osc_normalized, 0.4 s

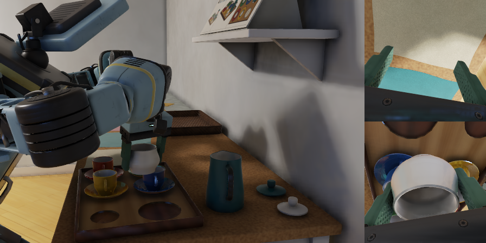R 418 -214 115, -11 24 -97, -91 -42 0, 79. L 392 236 133, 0 0 -100, -100 0 0, 86. Base. Camera 352 -1037 378, 19 96 -20, 98 -20 0

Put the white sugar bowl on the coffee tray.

[-0.396, -0.279, -0.039, 0.009, -0.009, 0.373, -0.33, 0.000, 0.000, 0.000, 0.000, 0.000, 0.000, -0.56, 0.000, 0.000, 0.000]
